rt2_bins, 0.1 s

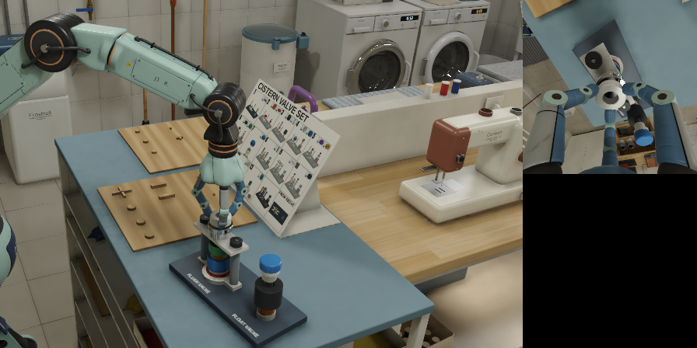R 503 -334 182, 0 0 -100, 73 -68 0, 40, tips 0 -27 146, 25 14 146, -24 14 146. Base. Camera 102 -1386 902, 37 79 -48, 92 -39 6

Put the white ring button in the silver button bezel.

0 128 128 127 128 128 128 210 128 128 128 128 128 128 128 128 128 128 128 128
